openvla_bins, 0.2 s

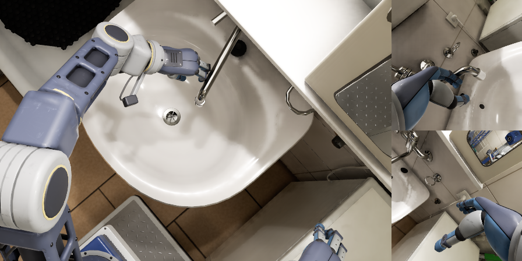R 152 182 596, 0 14 99, 76 -65 9, 81, tips 13 -10 103, 18 89 104, 3 90 105, -11 90 102. L -9 -118 875, 23 12 97, -97 8 22, 27, tips 13 -20 104, 20 -59 105, 5 -60 105, -9 -34 56. Camera 1861, 0 -14 -99

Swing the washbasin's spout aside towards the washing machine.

128 128 128 128 128 128 255 128 128 128 128 128 128 128 128 128 128 128 128 145 141 126 128 128 128 86 128 128 128 128 128 128 128 128 128 128 128 128
